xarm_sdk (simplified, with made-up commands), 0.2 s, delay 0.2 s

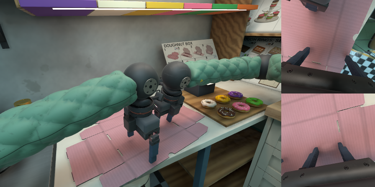R 616 -56 17, 27 1 -96, 4 -100 0, 60. L 548 87 31, 7 1 -100, -100 -3 -7, 110. Base. Camera 245 259 354, 79 -47 -40, -53 -85 -4
right.set_servo_cartesian([616.5, -56.0, 16.9, 180.0, -15.9, 2.0])
right.set_gripper_position(466)
left.set_servo_cartesian([548.3, 86.7, 31.0, -176.1, 0.3, -88.5])
left.set_gripper_position(850)
base.move(0.0, 0.0, 0.0)

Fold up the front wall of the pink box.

right.set_servo_cartesian([613.8, -56.1, 6.7, 179.9, -15.0, 2.2])
right.set_gripper_position(467)
left.set_servo_cartesian([536.8, 91.9, 33.4, -171.1, 0.3, -88.0])
